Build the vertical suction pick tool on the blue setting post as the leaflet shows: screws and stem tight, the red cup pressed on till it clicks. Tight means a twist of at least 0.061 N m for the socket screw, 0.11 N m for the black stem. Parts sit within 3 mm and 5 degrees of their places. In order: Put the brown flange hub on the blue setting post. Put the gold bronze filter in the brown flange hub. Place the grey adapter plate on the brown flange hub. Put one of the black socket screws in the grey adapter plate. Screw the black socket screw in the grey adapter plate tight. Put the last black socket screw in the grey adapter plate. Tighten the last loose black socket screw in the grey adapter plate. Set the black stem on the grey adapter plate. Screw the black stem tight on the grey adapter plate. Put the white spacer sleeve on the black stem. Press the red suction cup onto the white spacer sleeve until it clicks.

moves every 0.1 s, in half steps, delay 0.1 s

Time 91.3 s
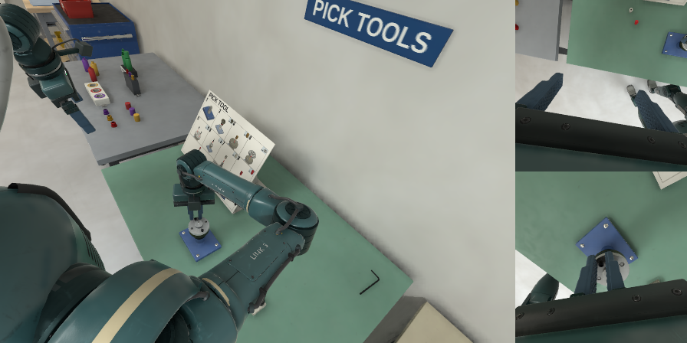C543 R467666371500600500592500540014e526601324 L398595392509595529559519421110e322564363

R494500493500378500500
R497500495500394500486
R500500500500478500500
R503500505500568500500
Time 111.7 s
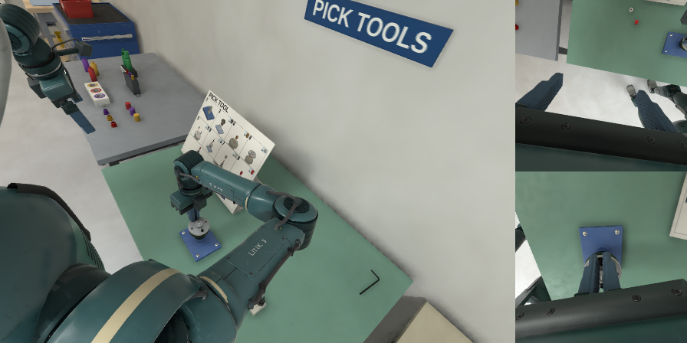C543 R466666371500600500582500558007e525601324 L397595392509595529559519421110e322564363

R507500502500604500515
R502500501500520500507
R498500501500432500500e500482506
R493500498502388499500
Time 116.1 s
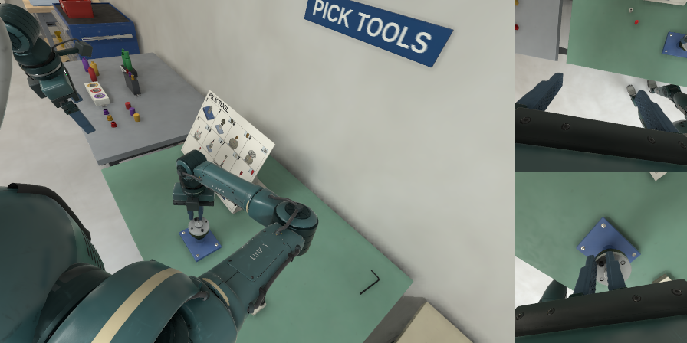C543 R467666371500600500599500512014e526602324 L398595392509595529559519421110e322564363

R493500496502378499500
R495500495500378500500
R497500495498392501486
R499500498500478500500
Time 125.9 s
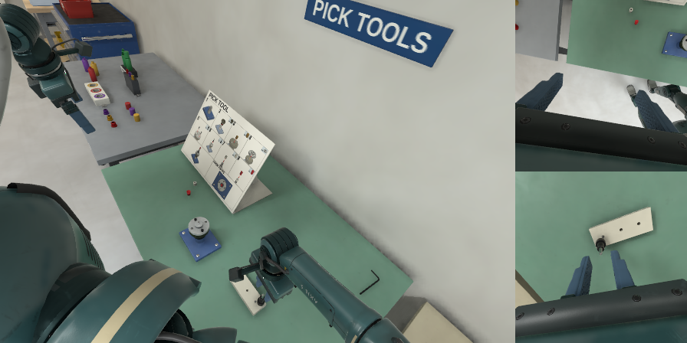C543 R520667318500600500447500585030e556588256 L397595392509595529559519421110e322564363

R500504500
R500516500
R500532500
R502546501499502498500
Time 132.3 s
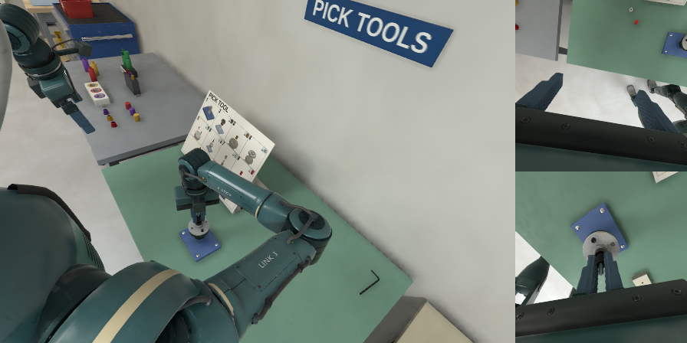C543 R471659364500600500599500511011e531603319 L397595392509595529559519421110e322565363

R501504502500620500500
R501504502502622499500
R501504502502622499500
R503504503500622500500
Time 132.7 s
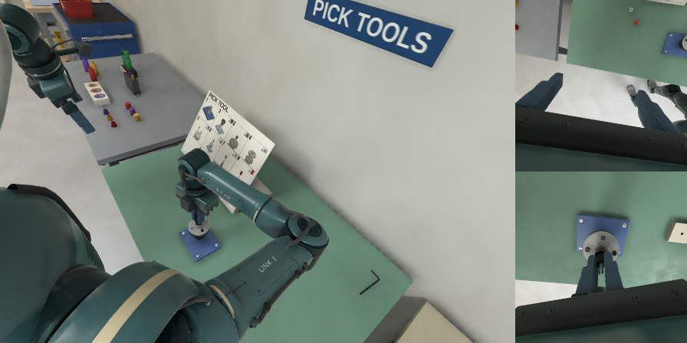C543 R470659364500600501571500430011e530608318 L397595392509595529559519421110e322565363

R503504503500622500500
R502504501500614500500
R502504501499572498500
R502504501499528498500
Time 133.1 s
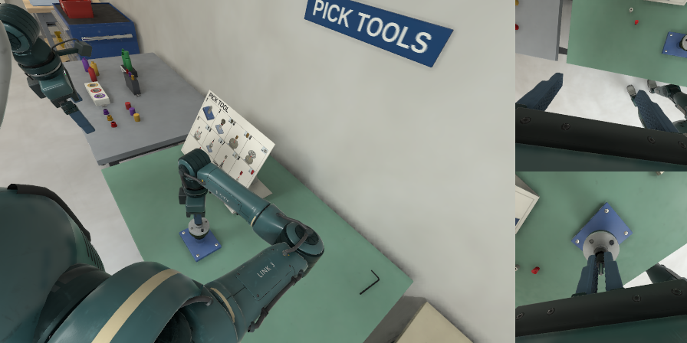C543 R470659365500600501496501400011e529612317 L397595392509595529559519421110e322565363

hold
hold
R500500500500500500500
hold
hold
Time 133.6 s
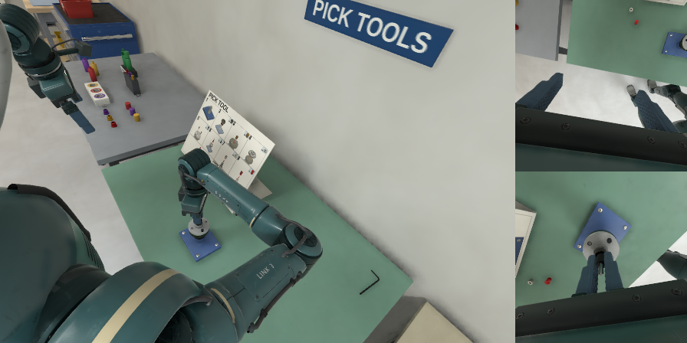C543 R470659365500600500490500401011e529612317 L398595392509595529559519421110e322565363

hold
R502502501500450500515
R502504501500402500500
R502504501502382499500
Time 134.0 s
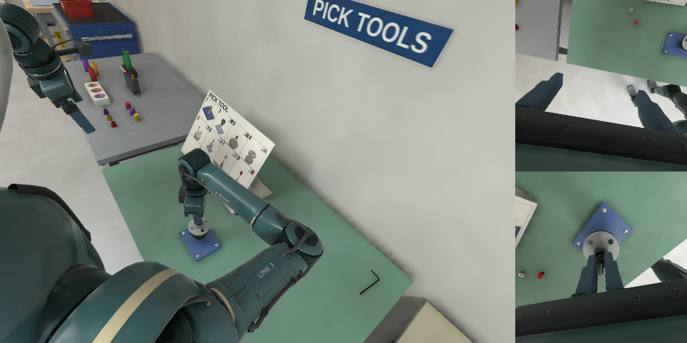C543 R471660365500600500524500403021e529610317 L398595392509595529559519421110e322565363

R500500500500380500500
R499498498500382500500
R498500501500380500500
R500500500500382500500
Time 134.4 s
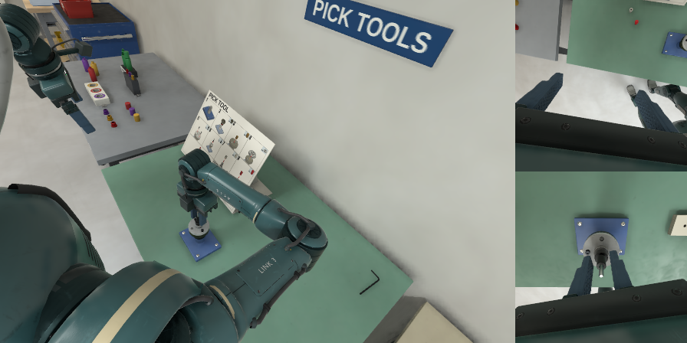C543 R471660365500600500590500457026e530606318 L398595392509595529559519421110e322565363

R500500500500382500500
R500502500501382502500
R500504500500382500500
R500504500500382500500
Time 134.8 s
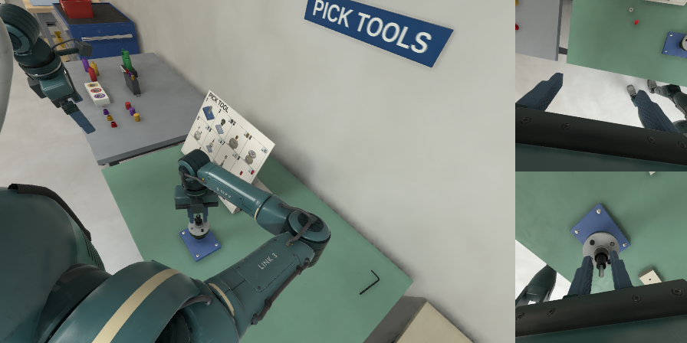C543 R471660365500600500595500531026e531603319 L398595392509595529559519421110e322565363

R500504500500380500500
R500504500501380502500e503480503
R500502500500382500500
R500502500500382500500
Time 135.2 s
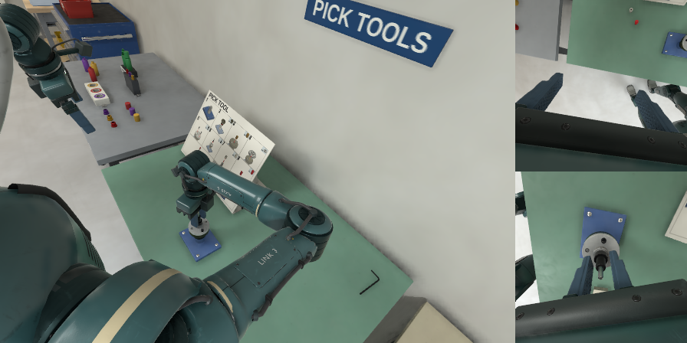C543 R471661365500600500537500593026e531600320 L398595392509595529559519421110e322565363

R500504500500384500500
R500504500500382500500
R500502500500380500500
R500502500500382500500
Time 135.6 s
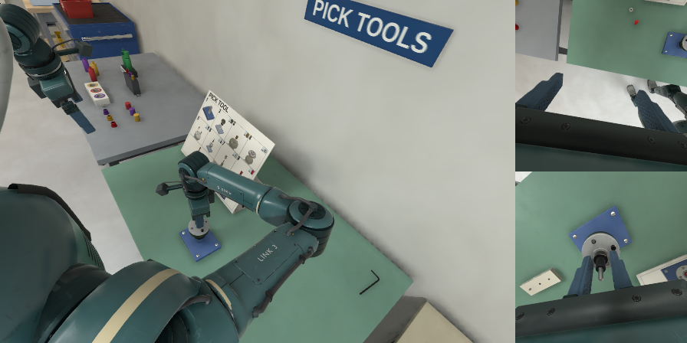C543 R471662365501600501444500583026e531596321 L398595392509595529559519421110e322565363

R500504500500380500500
R500504500500382500500
R500504500500380500500
R498504501500380500500
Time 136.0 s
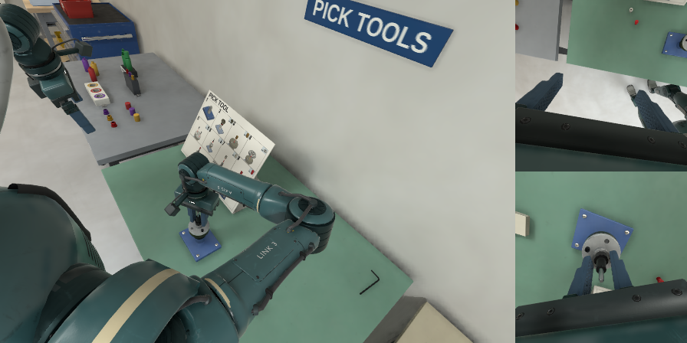C543 R471663365500600501400500509026e531594321 L398595392509595529559519421110e322565363

R500504500500400500474
R500502500500478500500
R500500500500566500500e500500500
R500500500500610500500
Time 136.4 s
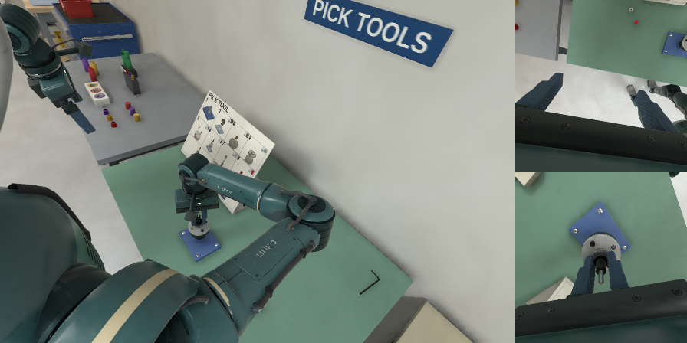C543 R471663365500600501400500490020e531594321 L398595392509595529559519421110e322565363

R500500500500620500500
R500500500498620501500
R500500500498618501500
R500500500500618500500
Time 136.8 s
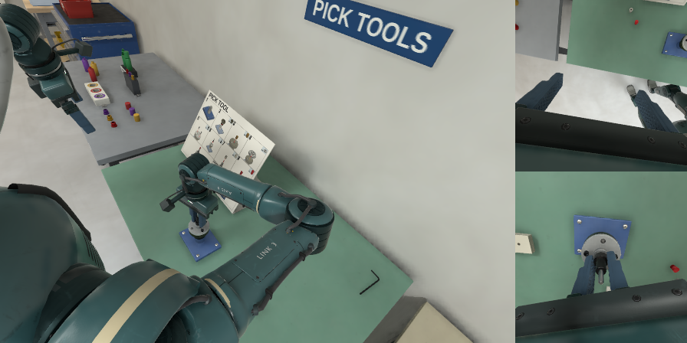C543 R471663365500600500429500571019e531596321 L398595392509595529559519421110e322565363

R500500500500618500500
R500500500500618500500
R500500500500618500500
R500500500500618500500
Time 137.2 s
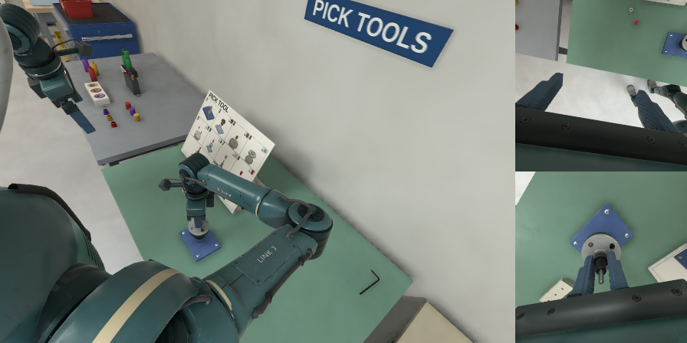C543 R471663365501600500508500600019e531599320 L398595392509595529559519421110e322565363

R500500500500618500500
R500500500500620500500
R500500500502620499500
R501500502502620499500
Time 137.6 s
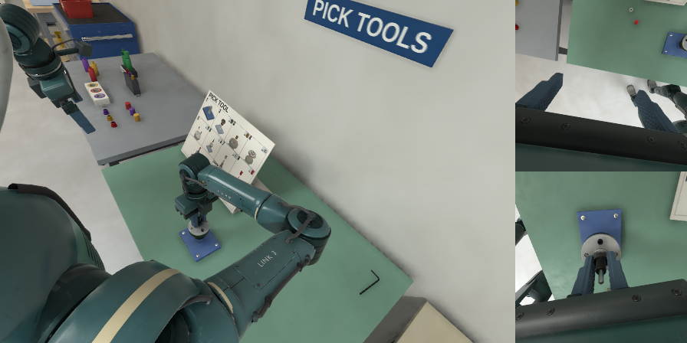C543 R471663365500600500582500557019e531603319 L398595392509595529559519421110e322565363

R501500502500618500500
R501500502500618500500
R501500502502618499500
R501500502502620499500
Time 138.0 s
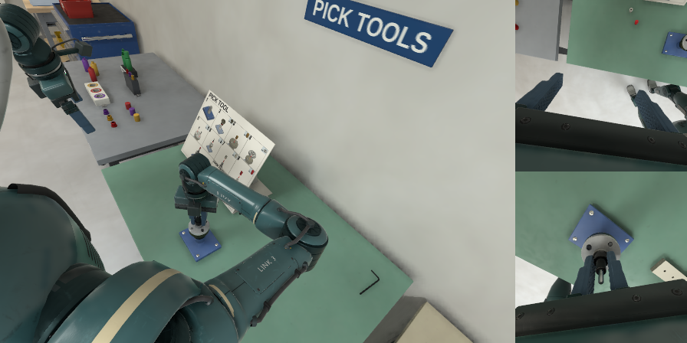C543 R471663365500600500597500475019e530607318 L397595392509595529559519421110e322565363

R501500502500620500500
R501500502500618500500
R501500502499620498500
R501500502501620498500
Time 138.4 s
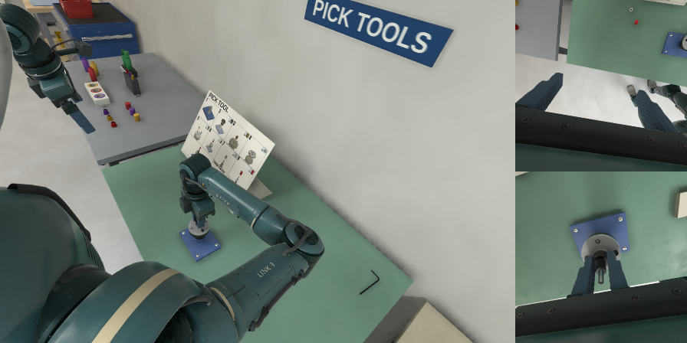C543 R471663365500600500543500410019e529612317 L397595392509595529559519421110e322565363

R501500502502612499500
R502500501500570500500
R502500501500528500500
hold
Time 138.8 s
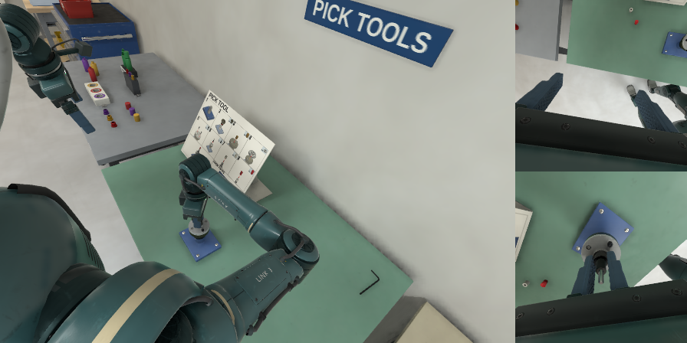C543 R471663365500600500490500400019e528615316 L397595392509595529559519421110e322564363

hold
R500500500502450499514
R500500500502402499506
R500500500500382500500
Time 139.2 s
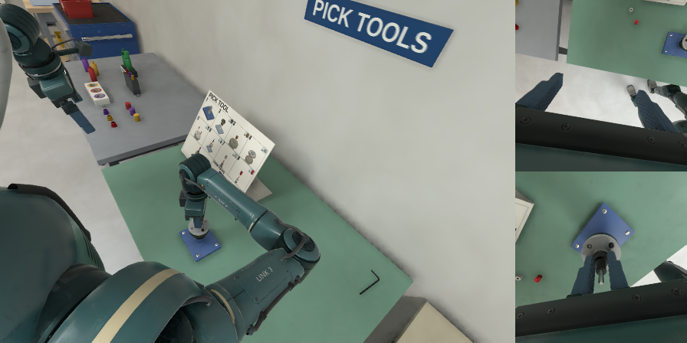C543 R471663365500600501514501401025e528615316 L398595392509595529559519421110e322565363

R500500500500382500500
R500500500500382500500
R500500500500382500500
R500500500500380500500e508472506
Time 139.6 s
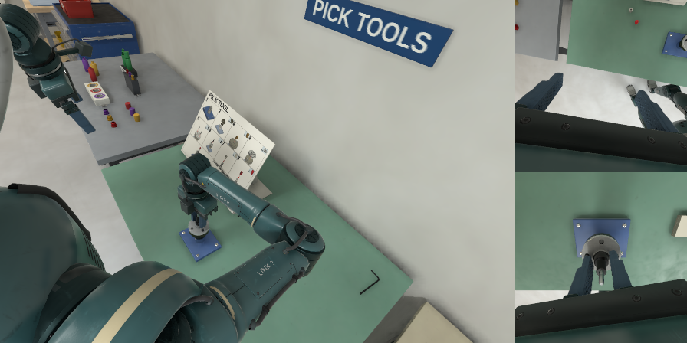C543 R471663365500600500590500456025e530609318 L398595392509595529559519421110e322565363

R500500500500382500500
R500500500500382500500
R500500500501380502500
R500500500501380502500
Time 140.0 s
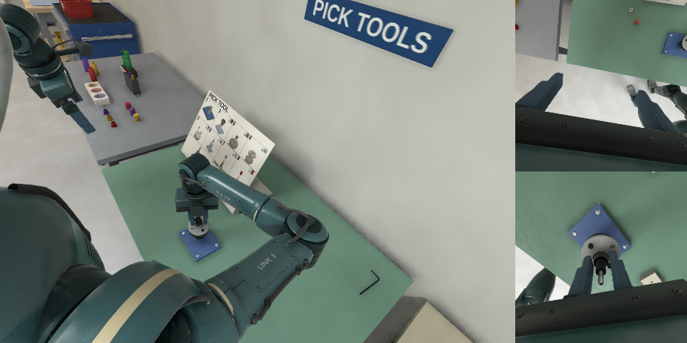C543 R471663365500600500595499530025e530605319 L398595392509595529559519421110e322565363

R499500498500380500500
R500500500500382500500
R498500501500382500500
R500500500500382500500
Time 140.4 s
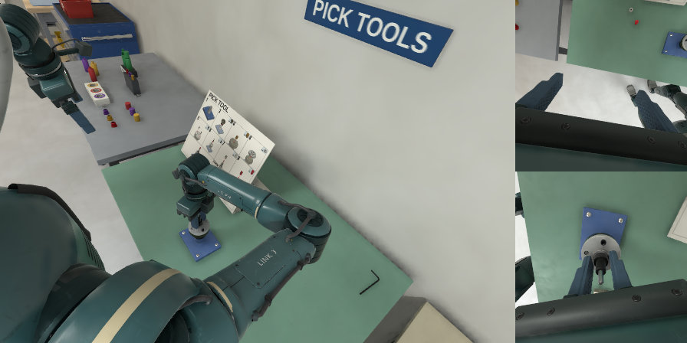C543 R471663365501600500527500596025e531600320 L398595392509595529559519421110e322565363

R500500500500382500500
R500500500500382500500
R500498500500382500500
R500500500500382500500
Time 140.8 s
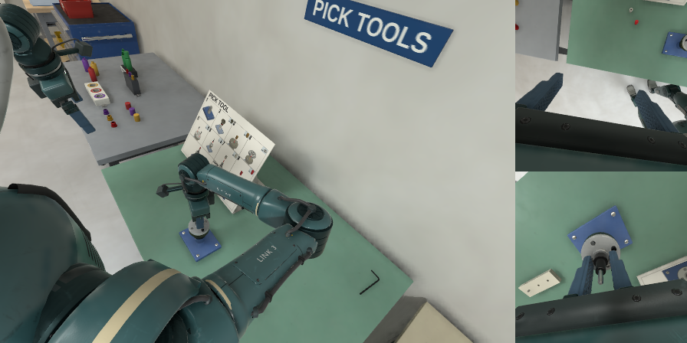C543 R471663365501600501444500583025e531597321 L398595392509595529559519421110e322565363

R500500500501380502500e501480504
R500500500498382501500
R500500500500380500500
R500500500500380500500
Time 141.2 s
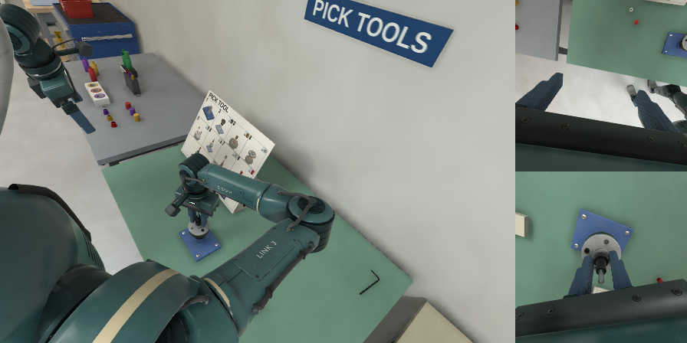C543 R471663365500600500401500510025e531594321 L398595392509595529559519421110e322565363

R500500500500396500475
R500500500500478500500
R500500500500566500500
R500500500500610500500
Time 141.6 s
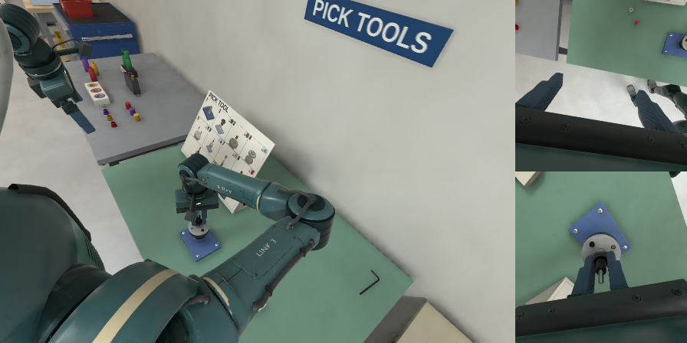C543 R471663365500600501400500491019e531594321 L397595392509595529559519421110e322565363

R500500500500618500500
R500500500500620500500
R500500500500620500500
R500500500500620500500
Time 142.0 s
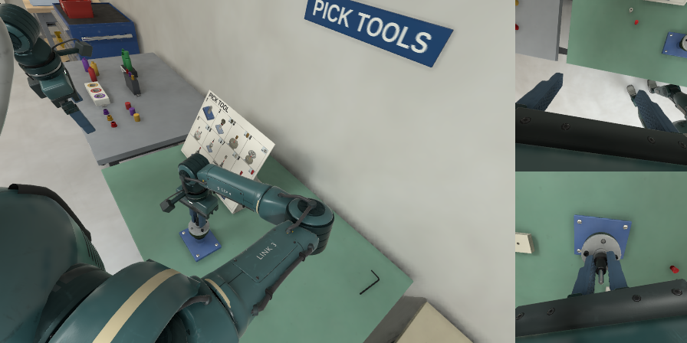C543 R471663365500600501429500570018e531596321 L398595392509595529559519421110e322565363

R500500500500620500500
R500500500500620500500
R500500500500620500500
R500500500500618500500
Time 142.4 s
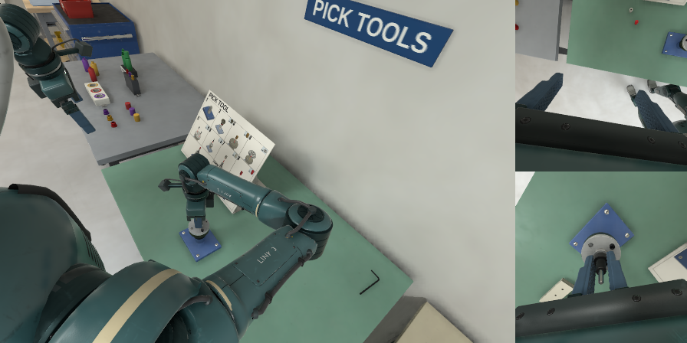C543 R471663365500600500508500600018e531600320 L398595392509595529559519421110e322565363

R500500500500620500500
R501500502500618500500
R501500502500616500500
R501500502500620500500
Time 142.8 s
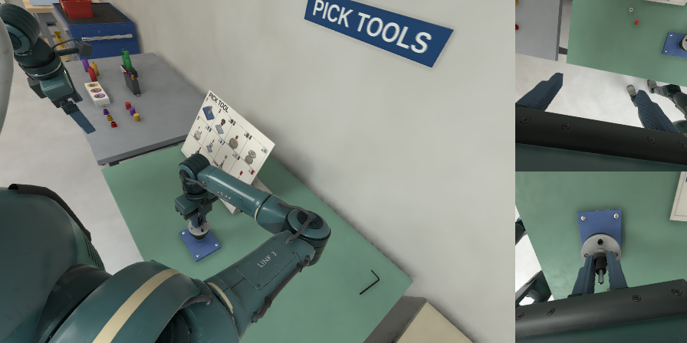C543 R471663365500600500575500567018e531603319 L398595392509595529559519421110e322565363

R501500502502620499500
R501502502502620499500
R501502502502618499500e497512497
R501502502500620500500
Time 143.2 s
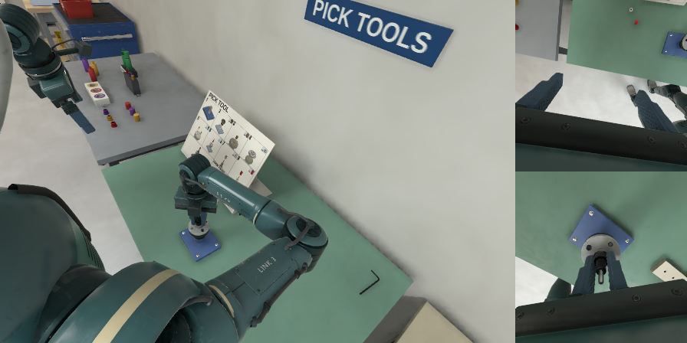C543 R471663365500600500599500485018e530607318 L397595392509595529559519421110e322565363

R501502502500620500500
R501502502500618500500
R501502502500618500500
R501502502499618498500
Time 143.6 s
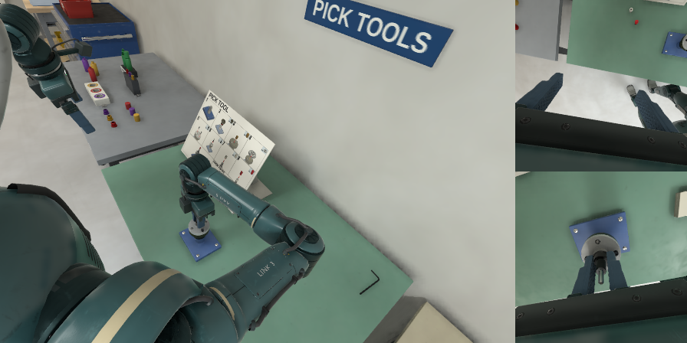C543 R471663365500600500542500409018e529611317 L397595392509595529559519421110e322564363

R501502502501610498500
R502502501502572499500
hold
R502502501500504500500
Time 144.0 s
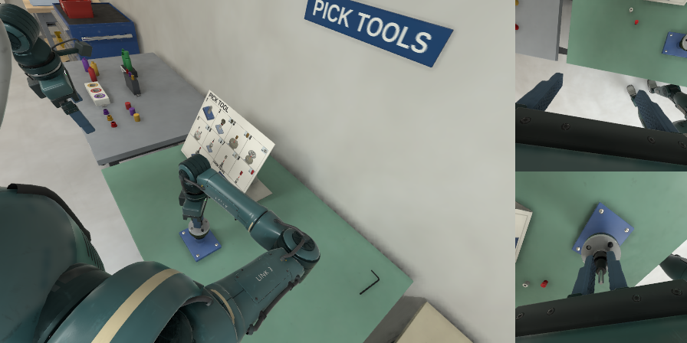C543 R471663365500600501491501400018e528615316 L397595392509595529559519421110e322564363

hold
R501502502500492500515
R501502502502450499507
R500500500502406499500
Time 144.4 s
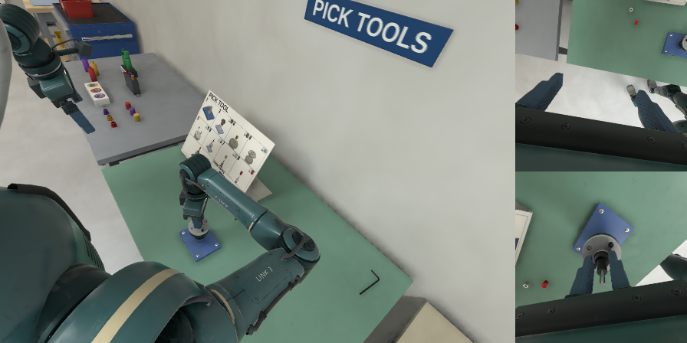C543 R471664365500600501505501400025e528614316 L398595392509595529559519421110e322565363

R499498498500386500500
R499500498500380500500
R500500500500382500500
R500500500500380500500
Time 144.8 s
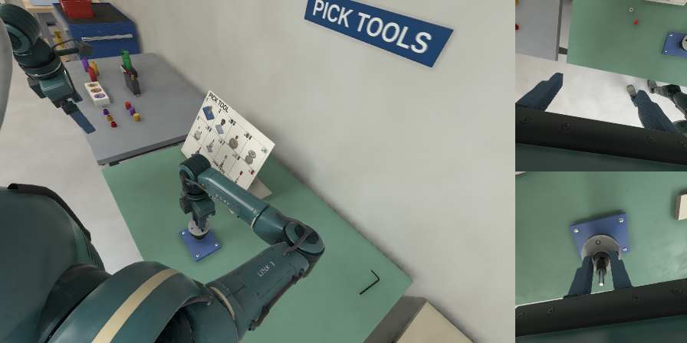C543 R471664365500600500579500438025e530609317 L398595392509595529559519421110e322564363

R500500500500382500500
R500500500500382500500
R500498500500382500500
R500500500500382500500
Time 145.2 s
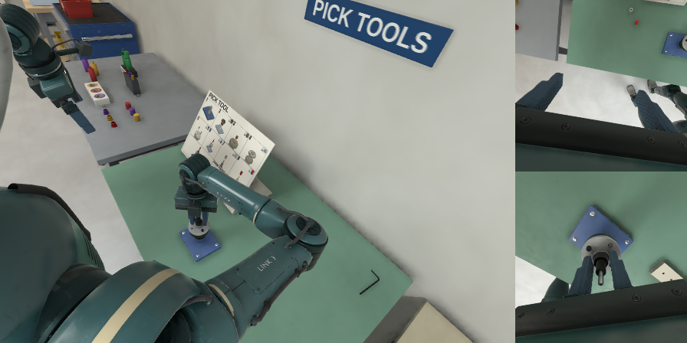C543 R471664365500600500598500520025e530605319 L398595392509595529559519421110e322564363

R500500500501380502500
R500500500501382502500
R500500500500382500500
R500500500500380500500e503476505
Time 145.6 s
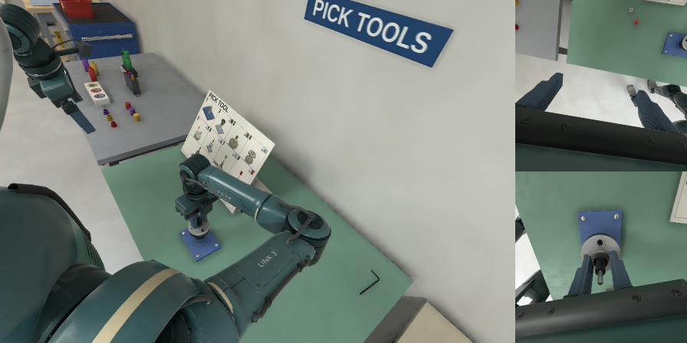C543 R471664365500600500547500588025e531602320 L398595392509595529559519421110e322564363

R500500500500382500500
R500500500500380500500
R498500501500382500500
R498500501500382500500
